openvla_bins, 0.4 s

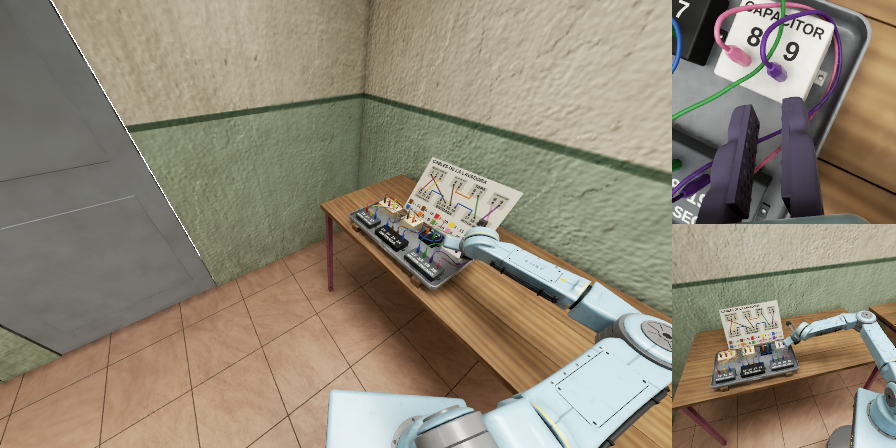R 470 92 829, 26 17 95, 92 26 -30, 16. Base. Camera 741, 0 -76 -65

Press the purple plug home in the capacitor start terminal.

132 128 129 128 102 106 55 128 128 128
